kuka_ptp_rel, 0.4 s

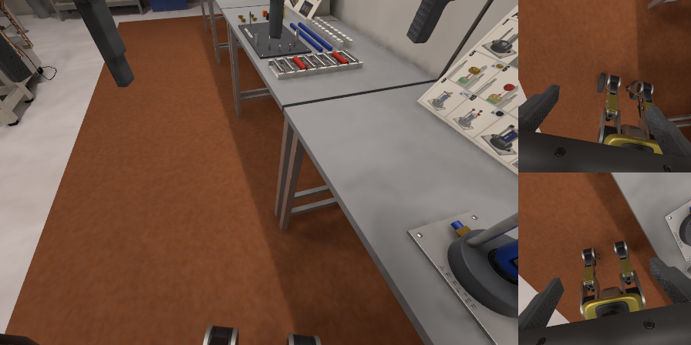R joints 116 20 -69 94 -60 115 -94, 336 -49 365, 0 0 -100, 0 -100 0, 110. L joints -15 134 43 114 -44 89 -134, 330 230 316, 0 0 -100, 0 -100 0, 110. Torso joints 405. Base. Head 5 50. Camera 115 7 424, 64 6 -77, 9 -100 0

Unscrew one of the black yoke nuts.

R: PTP_REL {A1 0.11, A2 0.21, A3 0.16, A4 0.50, A5 0.27, A6 -0.02, A7 0.38}
L: PTP_REL {A1 0.17, A2 0.02, A3 0.10, A4 0.20, A5 0.10, A6 -0.03, A7 0.21}
SET_base({forward 7.8, left -0.3, turn_left -6.68})
